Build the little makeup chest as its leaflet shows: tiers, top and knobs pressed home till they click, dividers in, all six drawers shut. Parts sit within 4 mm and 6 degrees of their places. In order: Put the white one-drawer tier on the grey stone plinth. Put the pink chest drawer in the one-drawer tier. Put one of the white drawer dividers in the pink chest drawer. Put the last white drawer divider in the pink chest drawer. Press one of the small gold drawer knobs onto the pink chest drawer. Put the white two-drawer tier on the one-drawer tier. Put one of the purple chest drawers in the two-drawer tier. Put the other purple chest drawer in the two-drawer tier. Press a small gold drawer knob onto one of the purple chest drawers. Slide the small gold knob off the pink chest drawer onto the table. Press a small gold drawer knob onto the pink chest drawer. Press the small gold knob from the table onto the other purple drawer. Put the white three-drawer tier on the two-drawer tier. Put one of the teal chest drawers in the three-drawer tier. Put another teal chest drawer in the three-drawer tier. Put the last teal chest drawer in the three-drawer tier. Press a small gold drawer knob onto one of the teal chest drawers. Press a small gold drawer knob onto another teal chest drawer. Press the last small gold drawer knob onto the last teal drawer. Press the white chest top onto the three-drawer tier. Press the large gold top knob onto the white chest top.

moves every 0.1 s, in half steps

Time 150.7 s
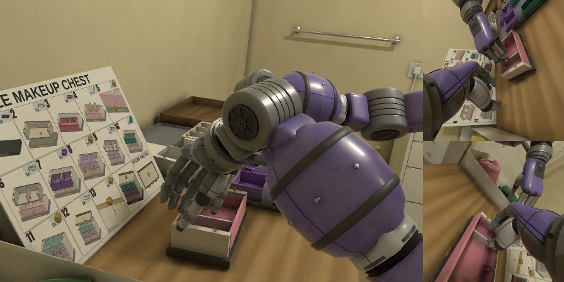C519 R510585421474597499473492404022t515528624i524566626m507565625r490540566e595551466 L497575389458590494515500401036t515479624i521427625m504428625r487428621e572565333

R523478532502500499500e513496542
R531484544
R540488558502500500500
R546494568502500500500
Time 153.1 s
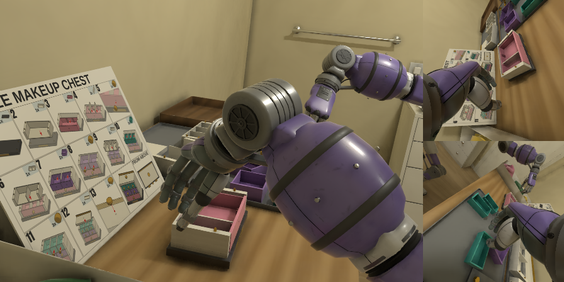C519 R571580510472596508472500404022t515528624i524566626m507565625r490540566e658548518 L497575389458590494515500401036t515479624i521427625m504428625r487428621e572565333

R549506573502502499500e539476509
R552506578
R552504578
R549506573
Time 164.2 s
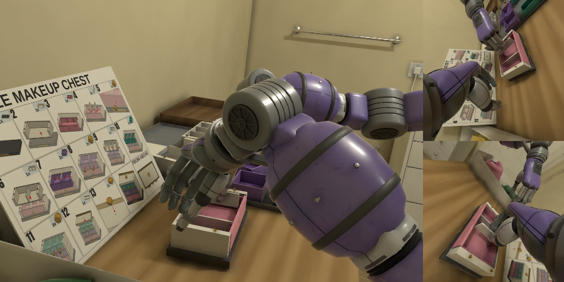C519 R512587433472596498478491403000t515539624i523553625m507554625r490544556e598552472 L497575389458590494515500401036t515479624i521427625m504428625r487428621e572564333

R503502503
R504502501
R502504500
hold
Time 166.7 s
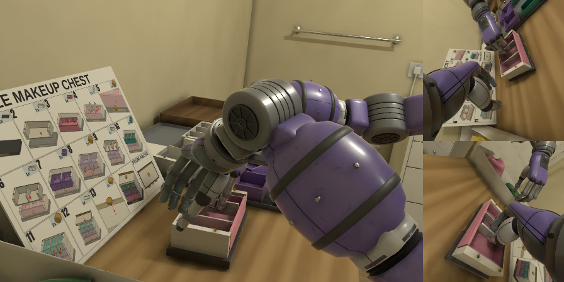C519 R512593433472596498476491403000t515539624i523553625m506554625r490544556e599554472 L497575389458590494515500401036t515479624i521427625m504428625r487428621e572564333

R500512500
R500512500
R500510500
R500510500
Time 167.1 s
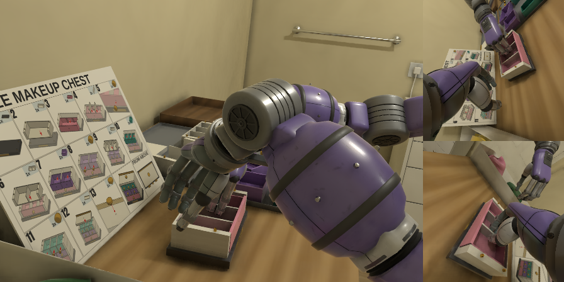C519 R512595433472596498476491403000t515539624i523553625m506554625r490544556e600555471 L497575389458590494515500401036t515479624i521427625m504428625r487428621e572564333

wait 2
Rt500507498i500497499m499497499
Rt500502500i500499500m500499500
Rt500499500i500501500m500501500
Rt500499500
Rt500498500i500502500m500502500
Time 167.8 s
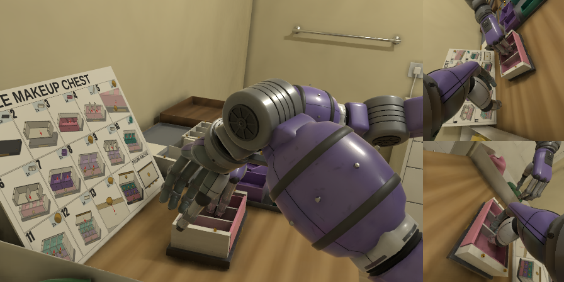C519 R512595433472596498476491403003t514537624i523554625m506555625r490544556e600556471 L497576389458590494515500401036t515479624i521427625m504428625r487428621e572564333

Rt500498500i500503500m500503500
Rt500495500i500507500m500506500r500499501
Rt501493500i500510500m500509500r500498505
Rr500499505
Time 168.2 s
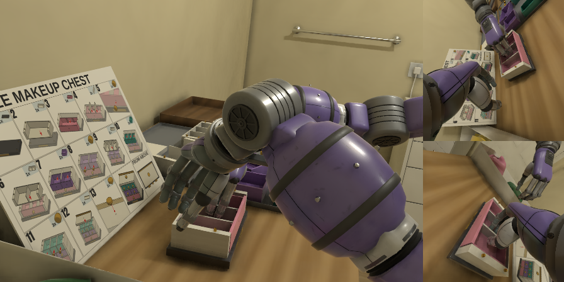C519 R512596433472596498476491403016t515531624i523563625m506563625r490542559e600556471 L497575389458590494515500401036t515479624i521427625m504428625r487428621e572564333

Rr500499505
Rt500498500r500499505
hold
Rr500499503
hold
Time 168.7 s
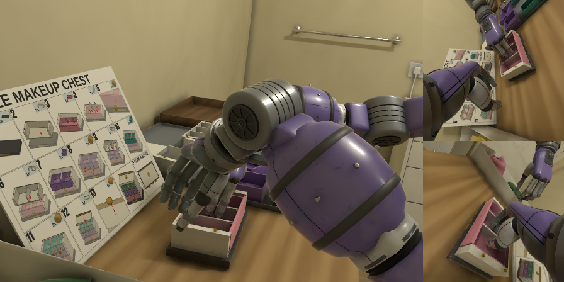C519 R512595433472596498476491403022t515528624i523565625m506565625r490540565e600556471 L497575389458590494515500401036t515479624i521427625m504428625r487428621e572564333

hold
R501486502
R503470503
R503462503
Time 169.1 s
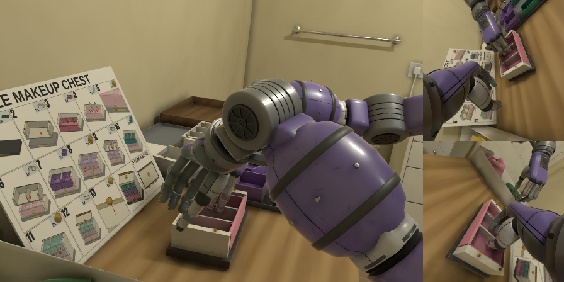C519 R512591434472596498476491403022t515528624i523565625m506565625r490540566e600555472 L497575389458590494515500401036t515479624i521427625m504428625r487428621e572564333

R504464501
R502464500
R502466500
R502464500e497482512
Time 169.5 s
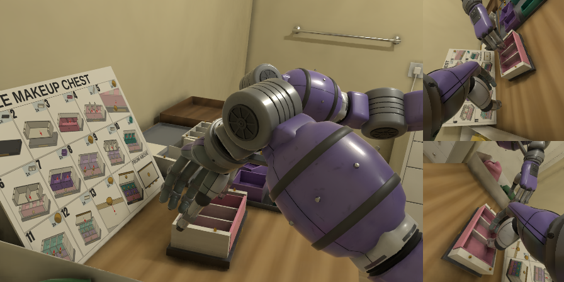C519 R513584434472596498476491403022t515528624i523565625m506565625r490540566e599552474 L497576389458590494515500401036t515479624i521427625m504428625r487428621e572564333

R504466501
R502478500
hold
hold
hold
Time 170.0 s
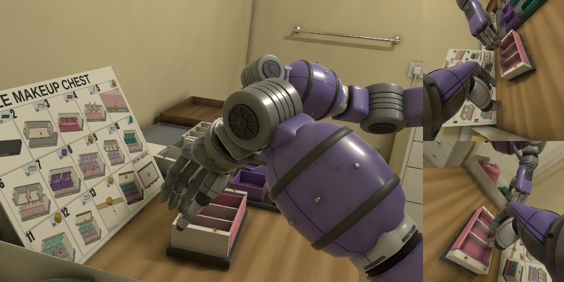C519 R513580434472596498476491403022t515528624i523565625m506565625r490540566e599550475 L497575389458590494515500401036t515479624i521427625m504428625r487428621e572565333

Rt500496501i500506502m500497498
Rt500484503i498519503m499485486
Rt500470501i497531500m499478467
Rt500466498i494532497m500482460
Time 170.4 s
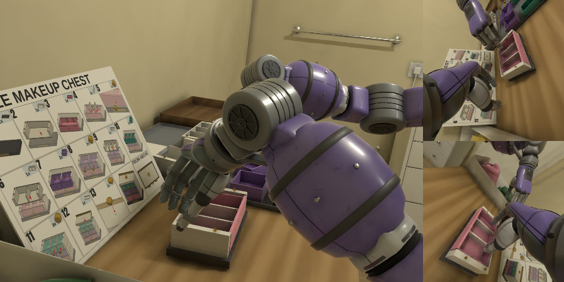C519 R513580434472596498476491403046t515507627i521590628m505545600r490540566e599550475 L497575389458590494515500401036t515479624i521427625m504428625r487428621e572565333

Rt500475496i494521496m501493469
Ri495510497
hold
Rm500501496
hold
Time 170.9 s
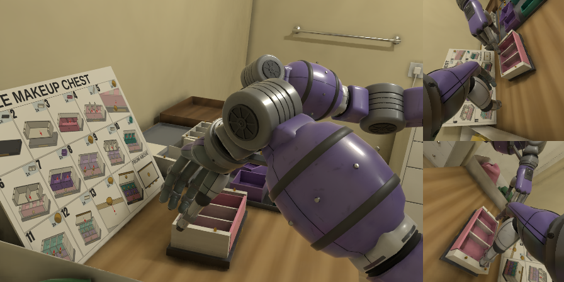C519 R513580434472596498476491403071t515488623i515606624m506542577r490540566e599550475 L497575389458590494515500401036t515479624i521427625m504428625r487428621e572565333

hold
hold
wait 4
R507500512498506500500t501505501i500489502
R514500528494514499500t501510501i500483502
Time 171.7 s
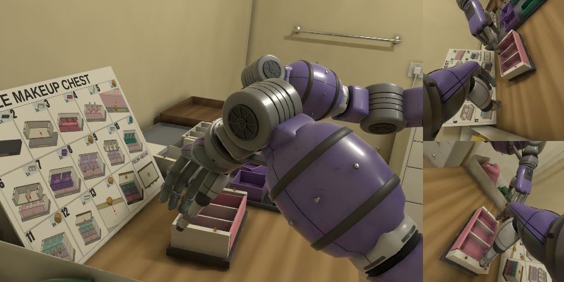C519 R514580435472596498474491404069t515489623i515603624m506543575r490540566e600550476 L497576389458590494515500401036t515479624i521427625m504428625r487428621e572565333

R522498546489522495500t500512501i500484501
R526498555485526494500t500513500i500489500
R528498558485528494500t500512500i500489500
R530500558487530495500t500512500i500488500
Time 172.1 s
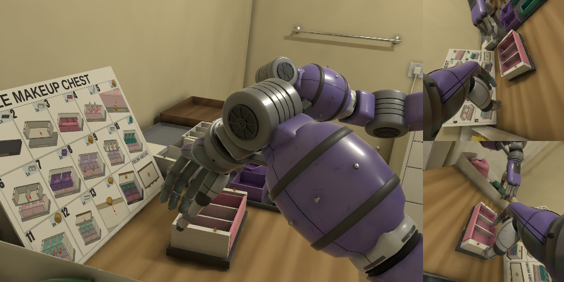C519 R519580445475597494457483411043t515505624i515584626m506543575r490540566e608555487 L497575389458590494515500401036t515479624i521427625m504428625r487428621e572565333

R532500559487530493500t500512500i500489500
R532500559485528493500t500511500i500490500
R530500558485528494500t500510500i500495500e553508545
R530500558485530494500t500505500i500498500
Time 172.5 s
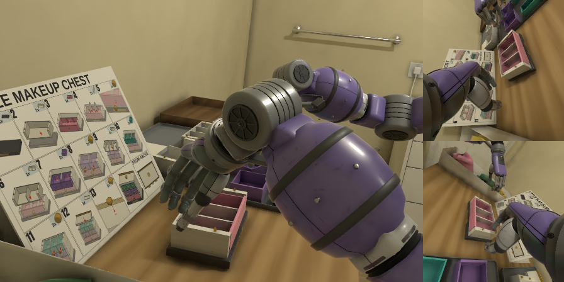C519 R526580458477597489438477425023t515519624i515571626m506543575r490540566e619559497 L497575389458590494515500401036t515479624i521427625m504428625r487428621e572565333

R530500558485530494500t501507499i501489498m500500499r500500499
R530502558485528494500t499500500i500498500m500501500r500500501
R530498558485528494500t500503499i500496499
R530496558485530494500t501517496i501487496m500500498r500500498
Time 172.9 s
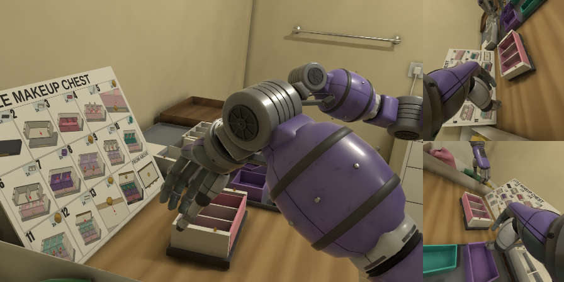C519 R532579470478596483422472443017t515523624i516567625m506544574r490540566e630560504 L497576389458590494515500401036t515479624i521427625m504428625r487428621e572565333

R532498559487530493500t500502500i499502500m500499500r499500500
R531498561487528493500m500500501r500500501
R529500560485528494500t499492502m500500501r500500501
R528502558485530494500
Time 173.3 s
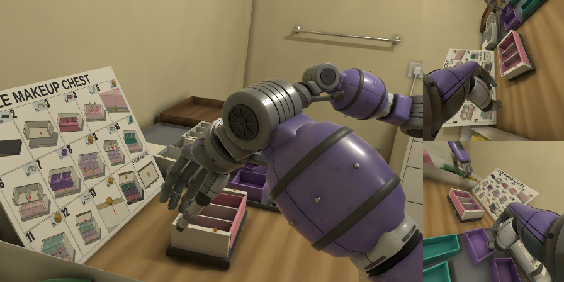C519 R539579482478595478411471465015t515526624i515568625m506543574r490540566e641560510 L497575389458590494515500401036t515479624i521427625m504428625r487428621e572565333

R525502559485530494500
R525500561487528495500
R524504563487528495500
R524504563487530495500e541482518
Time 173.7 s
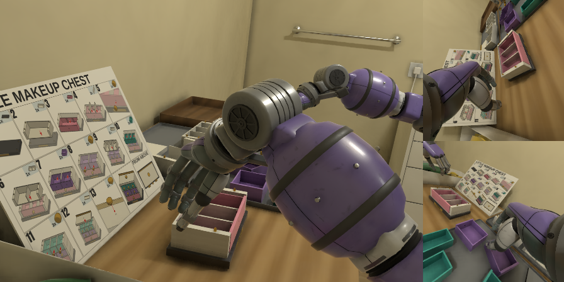C519 R545579495476593473405472488016t515524624i515569625m506543574r490540566e651558513 L497575389458590494515500401036t515479624i521427625m504428625r487428621e572565333

R524506565485530493500
R524504567485530494500
R522506565487528495500
R524508563487528495500
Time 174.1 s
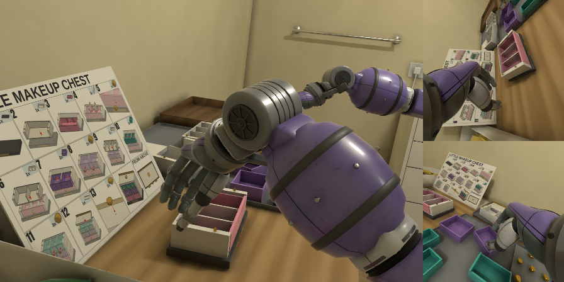C519 R550580509473591469404476512016t515524624i515569625m506543574r490540566e659555516 L497575389458590494515500401036t515479624i521427625m504428625r487428621e572565333

R522506563485530494500
R522506565485530494500
R522504567487530495500
R522504565487530495500
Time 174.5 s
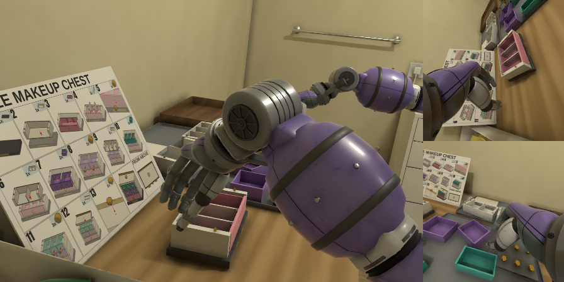C519 R554581523469588465408482535016t515524624i515569625m506543574r490540566e664552517 L497575389458590494515500401036t515479624i521427625m504428625r487428621e572565333

R522506565487528493500
R524508567485530493500
R524508567485530494500
R524506565487528495500
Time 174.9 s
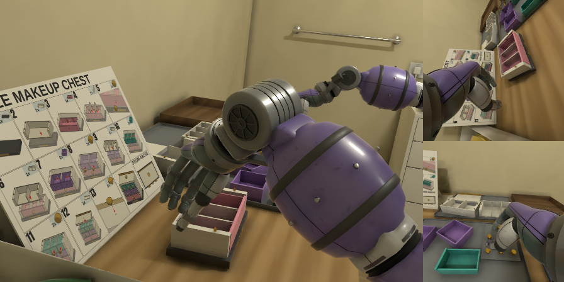C519 R559582537465586462418491556016t515524624i515569625m506543574r490540566e667550518 L497575389458590494515500401036t515479624i521427625m504428625r487428621e572565333

R524508563489528495500e507486504
R521508558489526495500
R517514543491520496500
R511522531495512497500
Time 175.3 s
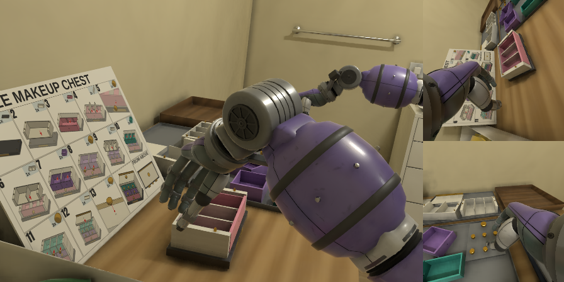C519 R564584549461584462429499570016t515524624i515569625m506543574r490540566e668548518 L497575389458590494515500401036t515479624i521427625m504428625r487428621e572565333

R507530522
R505530515500502500500
R502526509
R501518506
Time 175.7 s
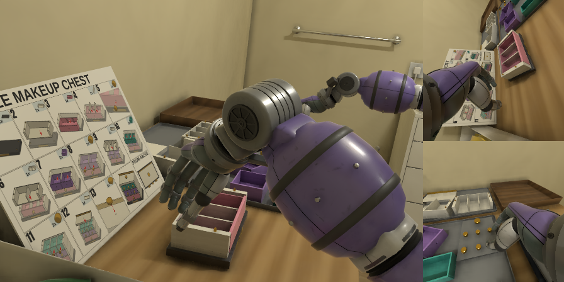C519 R565590552460584462431500572016t515524624i515569625m506543574r490540566e667551518 L497576389458590494515500401036t515479624i521427625m504428625r487428621e572565333

R500510502
hold
hold
hold
R500506500
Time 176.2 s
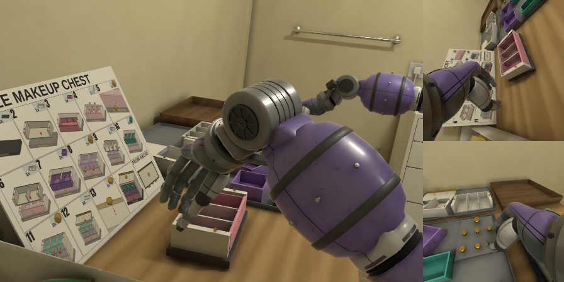C519 R565592553460584462431500572016t515524624i515569625m506543574r490540566e667551517 L497575389458590494515500401036t515479624i521427625m504428625r487428621e572565333

R500512500
R500518500
R502522499
R502524499
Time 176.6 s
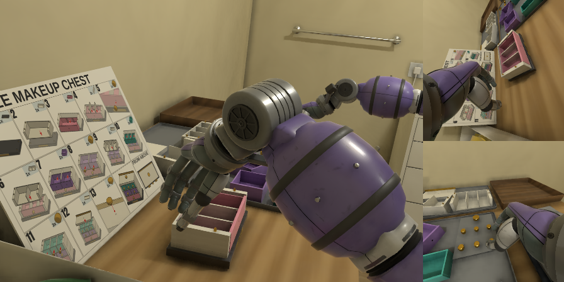C519 R565595553460584462431500572016t515524624i515569625m506543574r490540566e667553517 L497575389458590494515500401036t515479624i521427625m504428625r487428621e572565333

R502520499502502500500
R502518499
R502516500
R500514500
